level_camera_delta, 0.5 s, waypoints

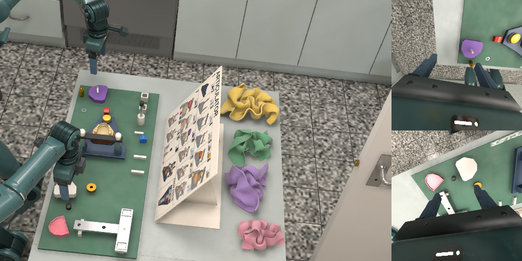R -210 1421 1029, 0 100 1, 18 -1 98, 78. L -184 1421 1538, 0 100 0, -20 0 -98, 90. Base. Camera 1543, 8 75 66, 99 -10 0

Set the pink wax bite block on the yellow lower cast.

R480523431500451500500 B500500500
